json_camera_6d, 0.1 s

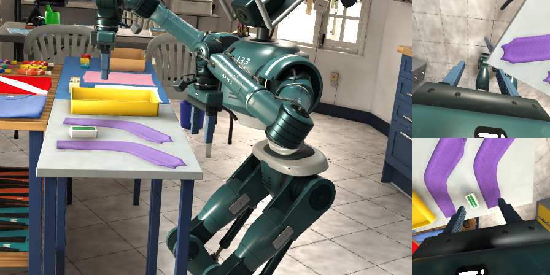R -289 -187 1820, -8 96 28, 9 28 -95, 74. L -12 -9 1639, -9 96 28, -43 -29 85, 72. Base. Camera 559, 8 -96 -28
{"right": {"position": [-0.289, -0.187, 1.820], "rotation": [0.993, 0.056, 0.107, 0.087, 0.284, -0.955], "gripper": 0.074}, "left": {"position": [-0.012, -0.009, 1.639], "rotation": [-0.896, 0.046, -0.441, -0.435, -0.288, 0.853], "gripper": 0.072}, "base": [0.000, 0.000, 0.000]}

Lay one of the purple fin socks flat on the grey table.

{"right": {"position": [-0.316, -0.172, 1.865], "rotation": [0.975, 0.136, -0.177, -0.207, 0.256, -0.944], "gripper": 0.036}, "left": {"position": [-0.036, -0.024, 1.696], "rotation": [-0.877, 0.066, -0.476, -0.473, -0.294, 0.831], "gripper": 0.036}, "base": [0.000, 0.000, 0.000]}
